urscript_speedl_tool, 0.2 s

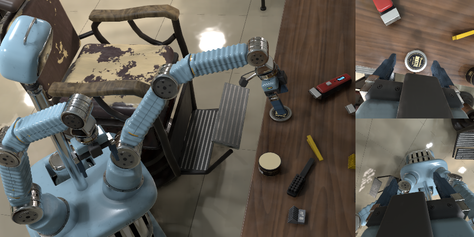R -402 1110 912, 0 100 0, -86 0 -51, 94. L 174 1219 1201, 34 94 -7, -20 0 -98, 94. Camera 1283, -11 72 69, 99 15 0

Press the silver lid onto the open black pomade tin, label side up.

speedl(in_tool([0.000, 0.000, 0.000, 0.00, 0.00, 0.00]), a=5) # right
rq_move(0) # right
speedl(in_tool([-0.013, 0.011, 0.030, 0.00, 0.00, 0.00]), a=5) # left
rq_move(0) # left
